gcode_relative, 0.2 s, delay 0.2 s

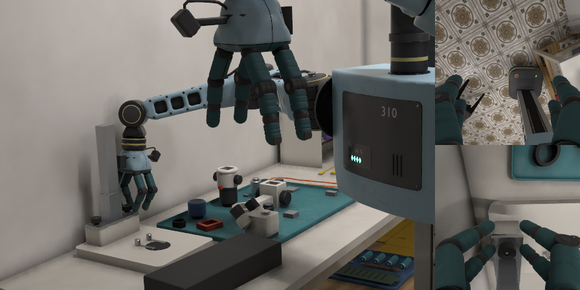R 313 -673 83, 12 7 -99, -44 90 1, 31, tips 18 -24 131, 19 23 131, -19 24 131, -19 -25 131. L 495 236 430, 0 0 -100, 0 -100 0, 112, tips 19 66 131, 19 -66 131, -19 -66 131, -19 66 131. Base. Camera 886 901 567, -45 -87 -20, -88 47 -5

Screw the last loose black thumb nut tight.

T1 G91 G1 X0.0 Y0.0 Z0.0 A0.0 B0.0 C0.0 S31.4
